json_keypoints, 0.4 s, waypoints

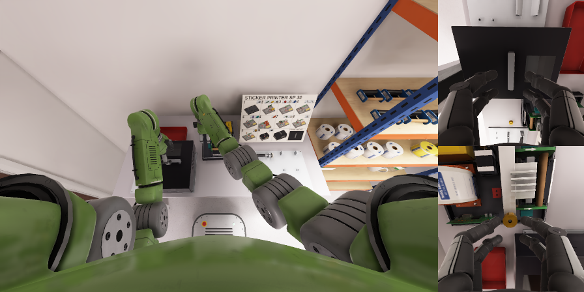R 568 80 115, 0 0 -100, -100 -4 0, 33, tips 18 -24 147, 18 24 147, -18 23 146, -18 -24 146. L 413 255 188, 0 0 -100, 100 0 0, 46, tips 18 31 147, 18 -31 146, -18 -31 147, -18 31 146. Base. Head 0 60. Camera 100 2 827, 50 0 -87, 0 -100 0
{"right": {"points": [567.5, 79.9, 234.6, 594.0, 81.3, 114.7, 541.5, 79.1, 114.6], "thumb": [18.4, -24.1, 146.7], "index": [18.4, 24.4, 146.9], "middle": [-18.4, 23.4, 146.2], "ring": [-18.4, -24.1, 146.3]}, "left": {"points": [413.1, 255.2, 307.8, 445.9, 255.1, 187.8, 380.2, 254.9, 187.9], "thumb": [18.5, 30.7, 146.6], "index": [18.4, -31.0, 146.3], "middle": [-18.4, -31.0, 146.8], "ring": [-18.4, 30.9, 146.4]}, "base": [0.0, 0.0, 0.000], "head": [0.002, 1.048]}

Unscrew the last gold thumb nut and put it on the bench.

{"right": {"points": [576.3, 79.4, 234.9, 599.9, 68.4, 114.9, 552.1, 89.5, 114.9], "thumb": [18.4, -24.0, 146.7], "index": [18.4, 24.7, 147.4], "middle": [-18.4, 23.6, 146.1], "ring": [-18.4, -24.2, 146.2]}, "left": {"points": [413.1, 254.8, 307.9, 445.9, 254.9, 187.9, 380.1, 254.7, 187.9], "thumb": [18.5, 30.9, 146.6], "index": [18.4, -31.9, 146.0], "middle": [-18.4, -31.7, 146.5], "ring": [-18.4, 31.2, 146.1]}, "base": [-0.1, 0.1, 0.000]}
